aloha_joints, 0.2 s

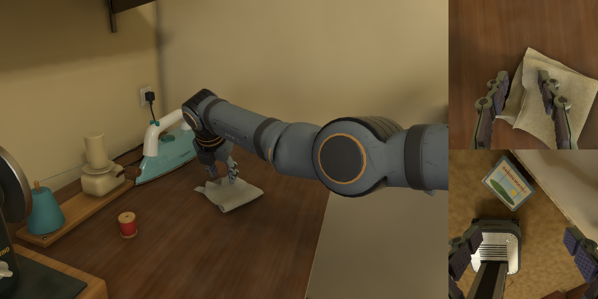R joints 25 0 90 0 -115 0, 532 -217 -21, 0 0 -100, 0 -100 0, 106. L joints 63 20 28 36 -77 -69, 728 342 34, 37 -34 -86, -74 -67 -6, 43. Torso joints 593. Camera 76 600 406, 85 -34 -40, -37 -93 1
[1.092, 0.345, 0.487, 0.620, -1.339, -1.209, 0.40, 0.443, 0.001, 1.568, 0.001, -2.009, 0.001, 1.00, 0.593]

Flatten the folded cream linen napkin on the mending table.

[1.081, 0.344, 0.488, 0.622, -1.328, -1.212, 0.40, 0.443, 0.001, 1.568, 0.002, -2.009, 0.001, 1.00, 0.593]
